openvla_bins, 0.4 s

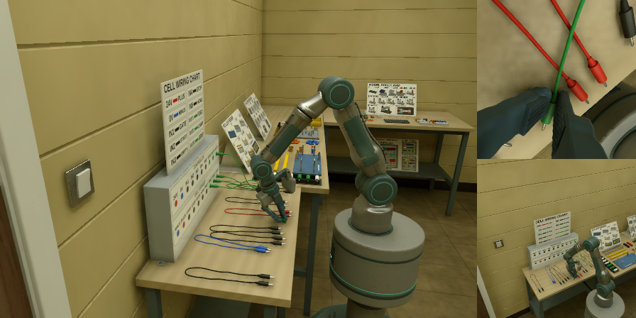R 177 236 1427, 38 83 40, 84 -50 23, 9. Base. Camera 716, 0 -94 -34

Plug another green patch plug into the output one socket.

124 106 117 128 128 128 13 128 128 128
